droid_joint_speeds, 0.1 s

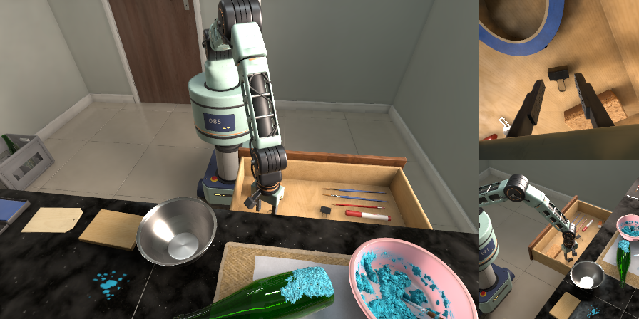R joints -22 62 1 81 -2 37 49, 617 243 30, 0 0 -100, -43 -90 0, 44. Torso joints 55. Camera 1117 250 683, -75 -13 -65, -14 99 -3

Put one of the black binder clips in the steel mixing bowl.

[0.00, 0.07, 0.00, -0.05, 0.00, -0.02, 0.00, 0.45, 0.000]
